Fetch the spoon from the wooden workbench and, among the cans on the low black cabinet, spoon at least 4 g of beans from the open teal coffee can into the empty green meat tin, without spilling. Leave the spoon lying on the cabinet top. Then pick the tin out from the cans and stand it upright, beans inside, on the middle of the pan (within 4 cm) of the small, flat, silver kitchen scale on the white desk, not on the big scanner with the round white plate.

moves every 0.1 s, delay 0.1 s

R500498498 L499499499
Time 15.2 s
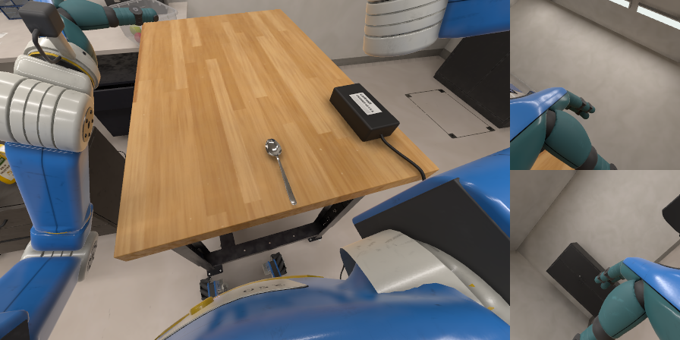C556 R573507356521496598598493479096t515488623i521606624m504606625e606492277 L448519347552499585580535451096t515512623i521394624m504394625e405599270 E482556

R500497498 L499497499
R499493499e499494501 L499494498e500495500
R499488499e498488501 L500488498e500490499
R499483498e499482501 L500483498e500484499
R500479498e500480500 L500479498e500480500
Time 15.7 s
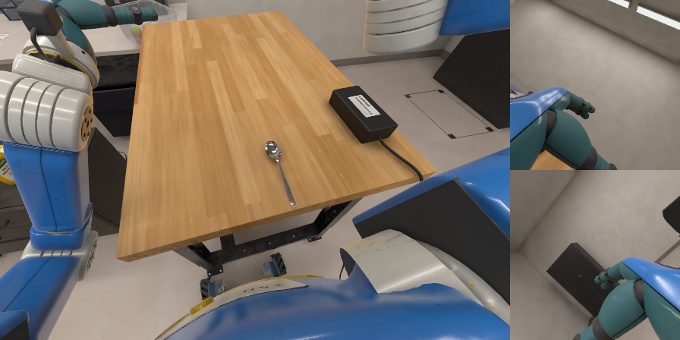C556 R573507356521496598597493479096t515488623i521606624m504606625e606492277 L448519347552499585580535451096t515512623i521394624m504394625e405599270 E482556

R500474498e500478499 L499474498e500477502
R500472498e500478499 L499472499e500475504
R500473498e500478499 L499473499e500476503
R500475499e499477500 L499475499e500477501
R499476499e499477501 L500477498e500478499
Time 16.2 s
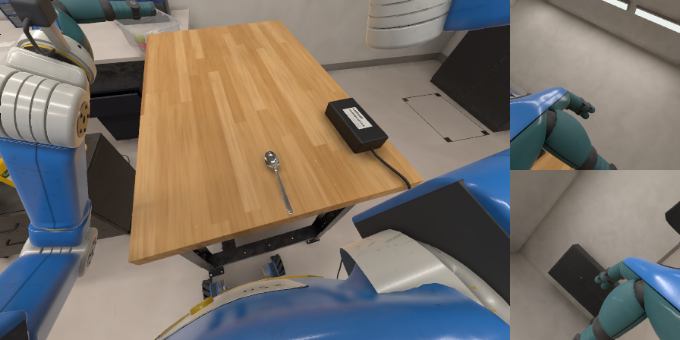C556 R573506356521496598597493479096t515488623i521606624m504606625e606493277 L448517347552499585580535451096t515512623i521394624m504394625e405599271 E482556

R499476498e499477501 L500477498e500478499
R499476498e499477500 L499476498e500478500
R500478498e499478500 L499478499e500479499
R500477498e499478500 L500477499e500479500
R500477498e499477501 L500478499e500479499
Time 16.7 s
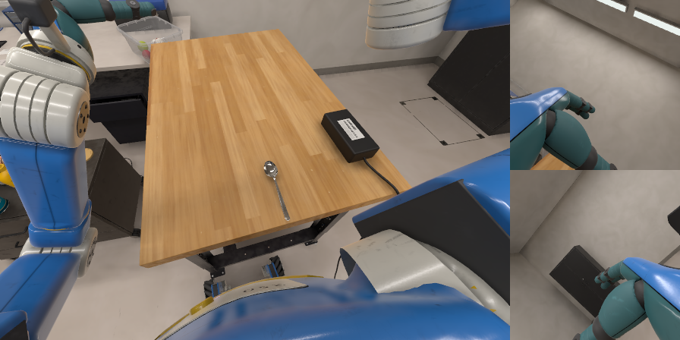C556 R573506356521496598597493479096t515488623i521606624m504606625e606492277 L448517347552499585580535451096t515512623i521394624m504394625e405598271 E482556

R499477498e499477501 L499477498e500479499
R499476498e499477501 L499476498e500478500
R499476498e499478500 L499476498e500478500
R500476499e499478500 L499477498e500478500
R500476499e499478500 L499477498e500478500
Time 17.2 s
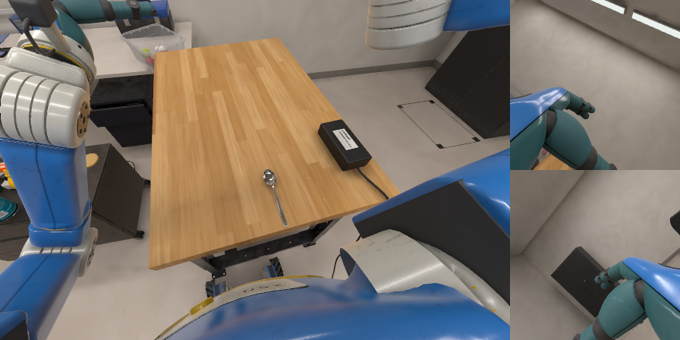C556 R573506356521496598598493479096t515488623i521606624m504606625e606493277 L448517347552499585580535451096t515512623i521394624m504394625e405599271 E482556

R500478498e499478501 L500478499e500479499
R499477498e499477501 L500477499e500479499
R499477498e499477501 L500477498e500479499
R500476498e499478500 L499477498e500478500
R500476498e499478500 L499476498e500478500
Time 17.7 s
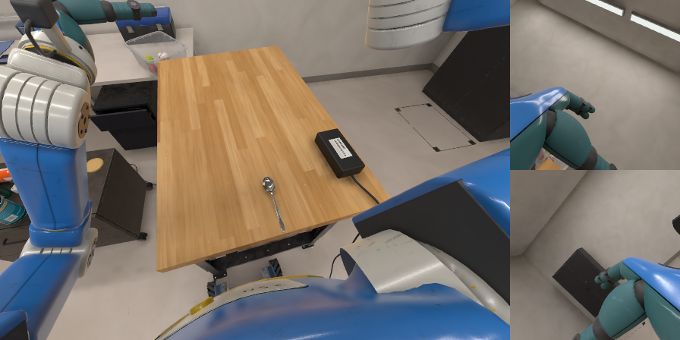C556 R573506356521496598597493479096t515488623i521606624m504606625e606492277 L448518347552499585580535451096t515512623i521394624m504394625e405598271 E482556

R500479498e499478501 L499479498e500480498
R499484498e498478503 L499484498e500483494
R499489498e498484503 L499490499e500489495
L499495499
hold
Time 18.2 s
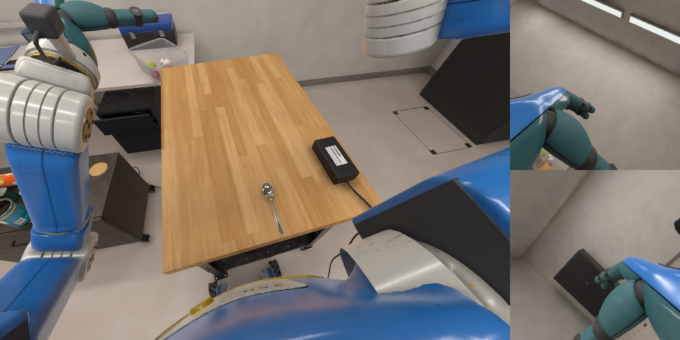C556 R573508356521496598597493479096t515488623i521606624m504606625e606492278 L448520347552499585580535451096t515512623i521394624m504394625e405600270 E482556

L500498499
hold
hold
hold
R497513500494498504500t500511501i500489501m500488500e497495497
R495529502486496509500e500499499
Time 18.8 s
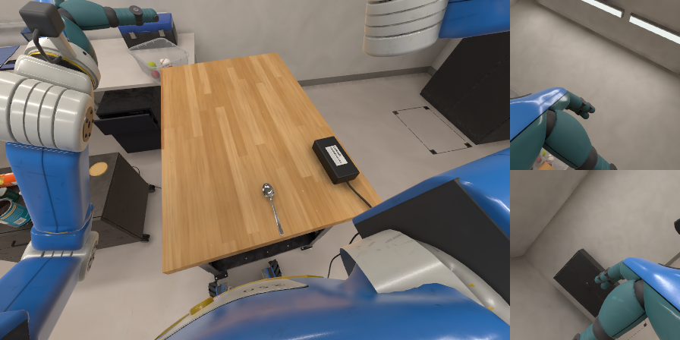C556 R573508356521497598598494479096t515488623i521605624m504606625e606491277 L448519347552499585580535451096t515512623i521394624m504394625e405599270 E482556

R494544503479494513500t500513501i500487501m500488500e505505501 L499498498
R493552504475493515500t500509500i500493500m500494500e508509502
R493558505474492517500t500508501e512515506
R492557505474492518500t500504500i500497500m500496500e516523510
R487555501474491519500t500503500i500496500m500495500e518527512
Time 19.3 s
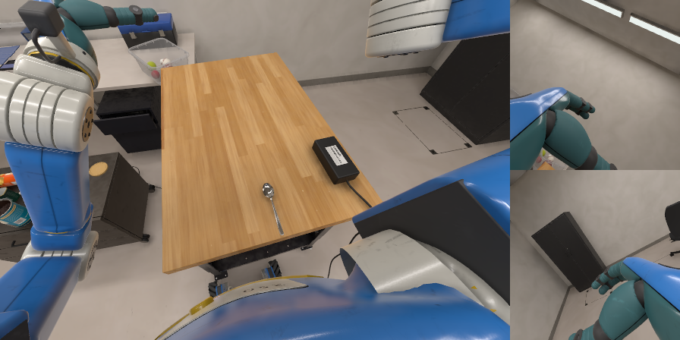C556 R569535359505538592599513489071t515505625i521590626m504592625e611498279 L448519347552499585580535451096t515512623i521394624m504394625e405599270 E482556

R481552497474491521500t500501500i500499500m500499500e517530512
R473547490476491524500t500513500i500491500m500495500e516531512
R467542484477491526500t500499500i500501500m500499500
R462540480477490528500t500507500i500495500m500496500
R460538480478491529500t500494500i500503500m500500499
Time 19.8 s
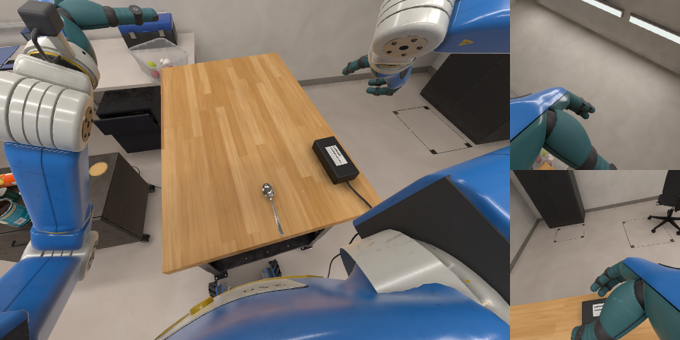C556 R555563354469568566587548491059t515511625i521585626m504587625e618513284 L448519347552499585580535451096t515512623i521394624m504394625e405599270 E482556

R457530480479492532500m500500499
R454520480480494534500t500495499m500501500
R450509480481496537500
R448500481481498539500e505517503
R450492486483501540500e507530506
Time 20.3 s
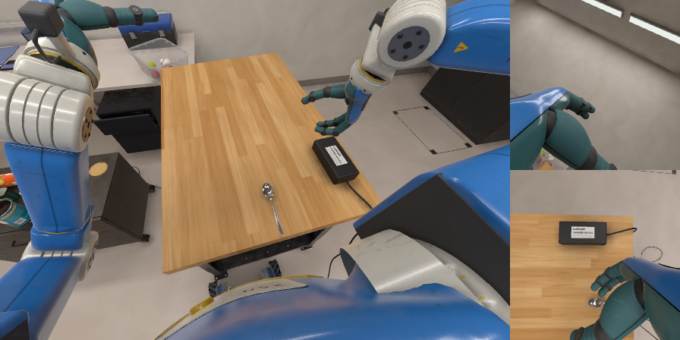C556 R533574344428557539553582477064t515507624i521586626m504587625e621521286 L448519347552499585580535451096t515512623i521394624m504394625e405599270 E482556

R454486492483505541500
R460480500484508541500
R467475508484512540500
R475474516484516538500
R481477522483519535500
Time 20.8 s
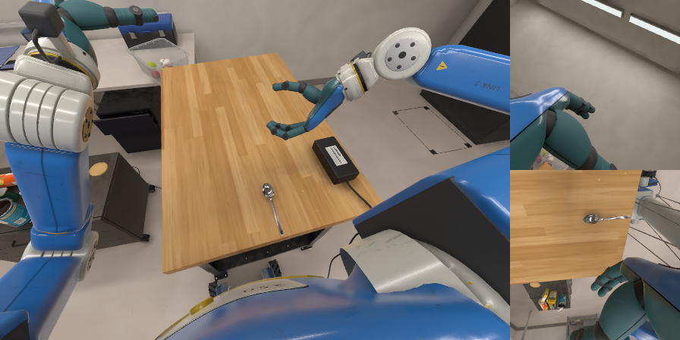C556 R510565343408507539486585450065t515507624i521586626m504587625e624544290 L448519347552499585580535451096t515512623i521394624m504394625e405599270 E482556

R490484528481522532500
R498491534480524529500
R504501537477526525500
R508510536476526521500
R511525533473527516500
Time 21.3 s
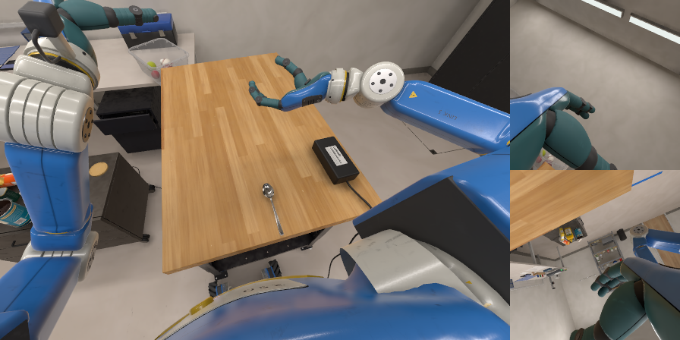C556 R508559362440483578423536448065t515507624i521586626m504587625e622558291 L448519347552499585580535451096t515512623i521394624m504394625e405599270 E482556

R513537529471526511500
R514545522470523506500e492460518 Le499500500
R514549514470520503500
R510553502470516500500
R506554491469512498500
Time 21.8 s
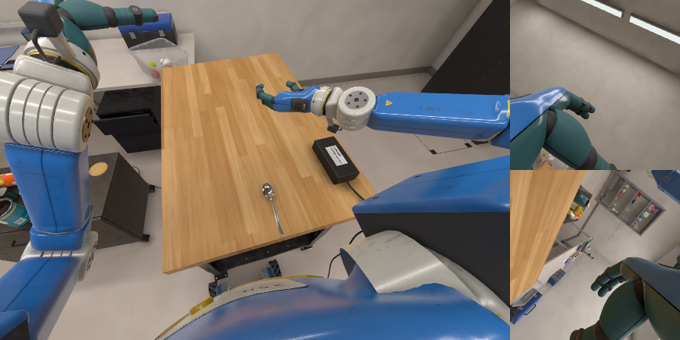C556 R516582375477523595403502476065t515507624i521586626m504587625e619543299 L448519347552499585580535451096t515512623i521394624m504394625e405599270 E482556

R503555483470509496500
R501554479470507496500
R499551473470504495500
R496545468471501495500
R493539459472497495500
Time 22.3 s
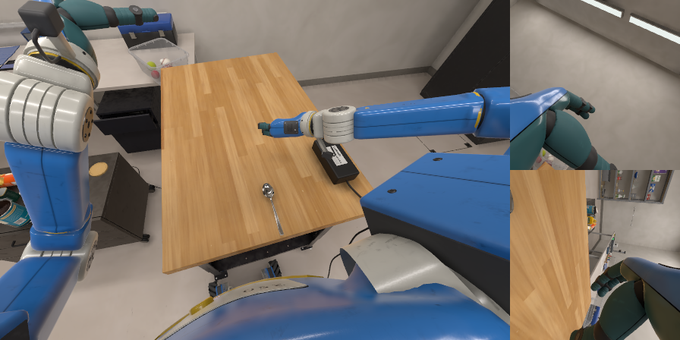C556 R517609367491565575401500488065t515507624i521586626m504587625e614541306 L448519347552499585580535451096t515512623i521394624m504394625e405599270 E482556

R492535452471495495500
R491532448471494495500
R490530450473493495500e469482529
R491527455476493495500e465484530
R493522465481495496500e471491524
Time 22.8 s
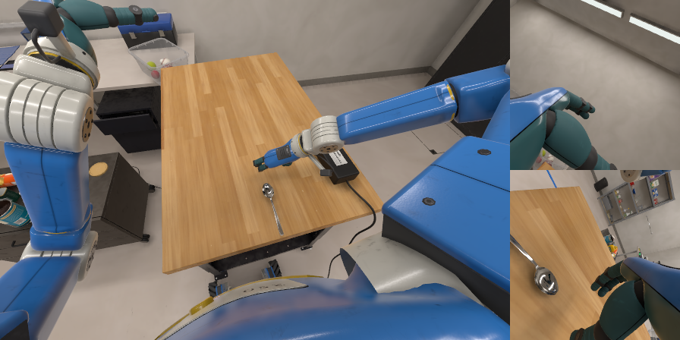C556 R514629342493593535402501479065t515507624i521586626m504587625e604535317 L448519347552499585580535451096t515512623i521394624m504394625e405599270 E482556

R495513479488498498500
hold
R499499496
R500498497
hold
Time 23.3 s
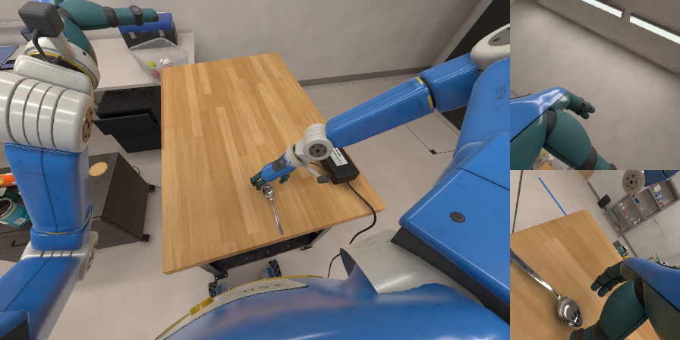C556 R512636332496598517403500475065t515507624i521586626m504587625e597532323 L448519347552499585580535451096t515512623i521394624m504394625e405599270 E482556

R499503498t500504500m500499500
R498513498t500511500i500495500m500497500
R498520497t500504500i500500499m500499500
R499522497t500511500i500494500m500496500
R499520498t500497500i500499500m500498500
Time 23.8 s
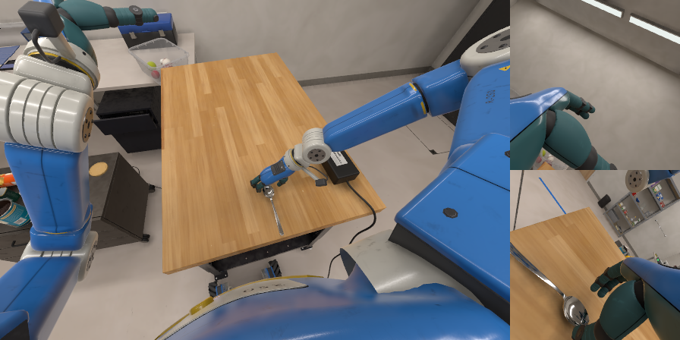C556 R512640332496598517403500475056t515514624i521584626m504585625e596536325 L448519347552499585580535451096t515512623i521394624m504394625e405599270 E482556

R499516498
R500510498
R500504498
hold
hold
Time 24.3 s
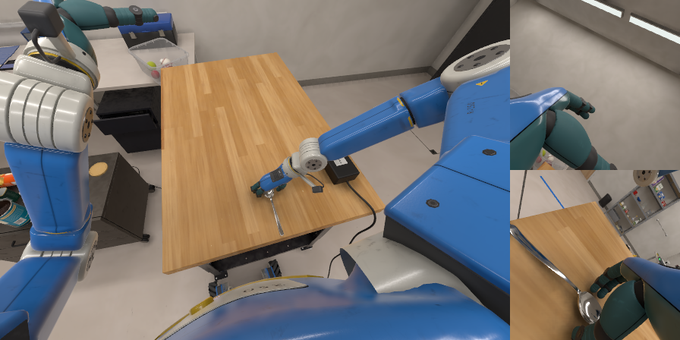C556 R512648332496598517403500475057t515511624i521582626m504583625e595543325 L448519347552499585580535451096t515512623i521394624m504394625e405599270 E482556

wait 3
R499498498
hold
R499498498
hold
hold
Rt500505500i500495500m500495500
hold
Rt500505500i500495500m500495500
Rt500504500i500495500m500495500
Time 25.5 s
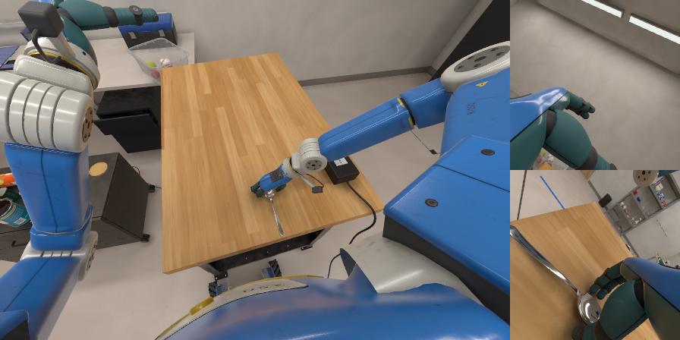C556 R512648332496598517403500475051t515514624i521579626m504580625e595543325 L448519347552499585580535451096t515512623i521394624m504394625e405599270 E482556

Rt500504500i500494500m500495500
Rt500504500i500494500m500495500
Rt500504500i500494500m500495500
Rt500504500i500494500m500495500
Ri500494500m500495500
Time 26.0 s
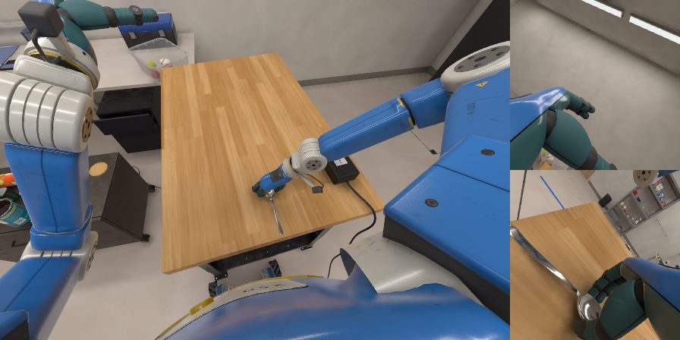C556 R512648332496598517403500475038t515519624i521571626m504573625e595543325 L448519347552499585580535451096t515512623i521394624m504394625e405599270 E482556

Rt500499500i500499500m500498500
Rt500504500i500497499
Rt500509498i500495498m500499499
Rt501513498i500493498m500498499
hold
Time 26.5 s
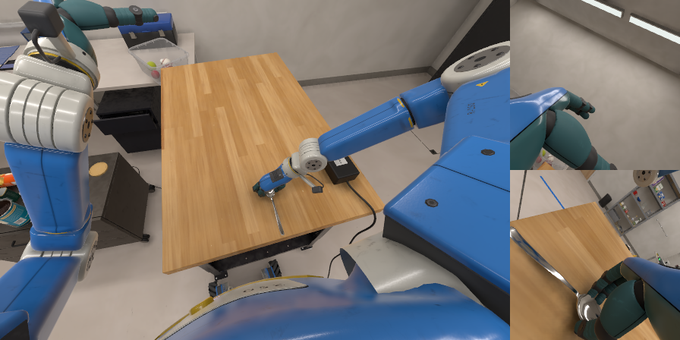C556 R512648332496598517403500475033t515521624i521567625m504570625e595543325 L448519347552499585580535451096t515512623i521394624m504394625e405599270 E482556

Ri500494499m500496499
Rt500505499i500495499m500496499
hold
Rt499498502i500500502m500497501
R500498496t499498502i500501502
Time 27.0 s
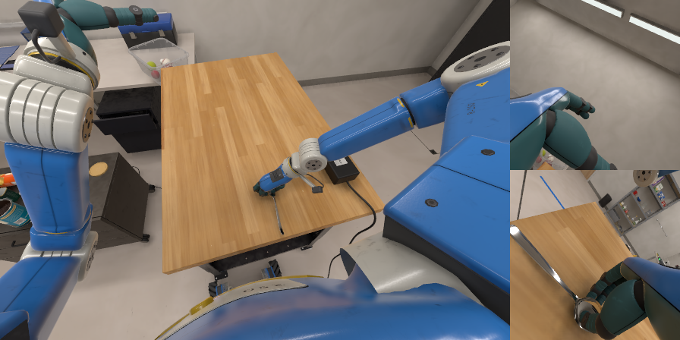C556 R512648332496598517403500475015t516532622i521559624m504565624e595543325 L448519347552499585580535451096t515512623i521394624m504394625e405599270 E482556

R502498489500498500500t499499502i500500501m500497501
R503497481500497500500t500503500i500495500m500496500
R505497474500496500500t500499500m500495500
R505498469500496500500i500495500m500495500
R506499469500497500500i500495500m500495500
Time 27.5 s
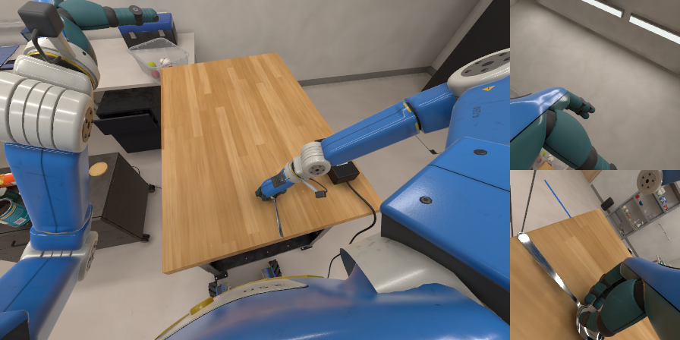C556 R513647325495598517404500472012t515532624i521557625m504560625e599544323 L448519347552499585580535451096t515512623i521394624m504394625e405599270 E482556

R505500471500497500500i500495500m500495500
R504501477i500495500m500495500
R503501484i500497500m500495500
R501500492t501502500i500498499m500500499
R500500496t502506499i499497498m500500499
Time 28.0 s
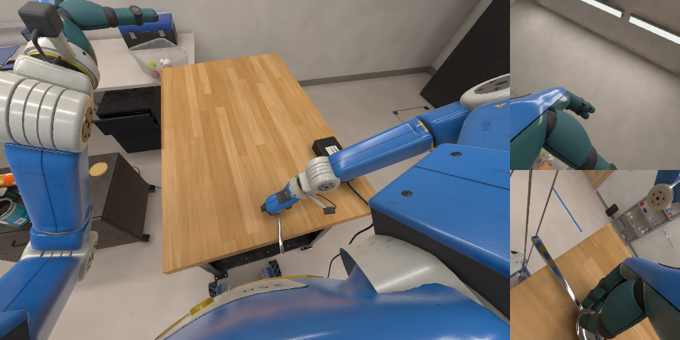C556 R516647313494598517405500467008t513529624i521551626m504553625e605549317 L448519347552499585580535451096t515512623i521394624m504394625e405599270 E482556

Rt502507499i499497498
hold
hold
R501500497500498500500t502507499i500497500m500498500
R502500493500495500500t502508498i500496499
